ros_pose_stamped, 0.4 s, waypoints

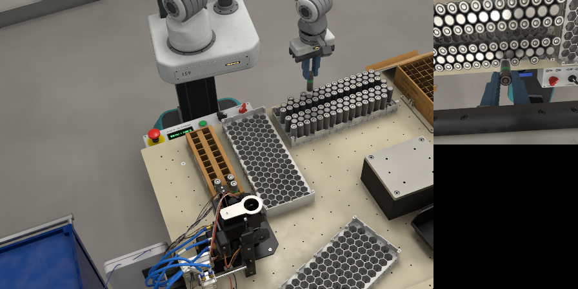R 441 283 140, 0 0 -100, 14 -99 0, 17. Camera 1484 -107 1144, -65 6 -76, 21 97 -9
pose: {position: {x: 0.4415, y: 0.2827, z: 0.1396}, orientation: {x: 0.997, y: 0.071, z: -0.002, w: 0.000}}
gripper: {position: 0.0168}

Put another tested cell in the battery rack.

pose: {position: {x: 0.4416, y: 0.2828, z: 0.1220}, orientation: {x: 0.997, y: 0.071, z: -0.002, w: 0.000}}
gripper: {position: 0.0000}
